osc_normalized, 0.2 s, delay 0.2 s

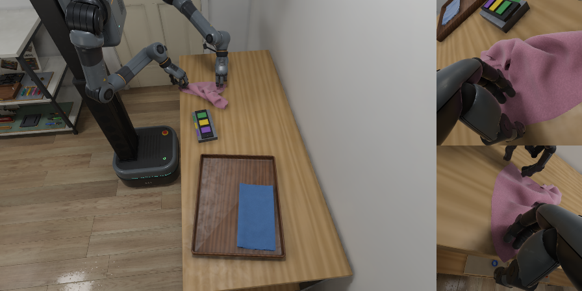R 327 -15 25, -10 4 -99, 93 -36 -10, 39, tips 17 19 123, 26 75 124, 6 75 124, -13 40 67. L 552 -24 33, 0 11 -99, 6 99 11, 40, tips 17 -19 124, 26 -75 125, 6 -75 125, -13 -40 67. Base. Camera 437 -1127 953, 6 58 -81, 99 -11 -1

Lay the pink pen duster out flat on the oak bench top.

[0.000, 0.000, -0.010, 0.000, 0.000, 0.000, 0.18, 0.000, 0.000, 0.000, 0.000, 0.000, 0.000, 0.000, 0.000, 0.000, 0.000, 0.000, 0.000, 0.002, -0.001, -0.030, -0.003, -0.003, -0.001, 0.17, 0.000, 0.000, 0.000, 0.000, 0.000, 0.000, 0.000, 0.000, 0.000, 0.000, 0.000, 0.000, 0.000, 0.000, 0.000]
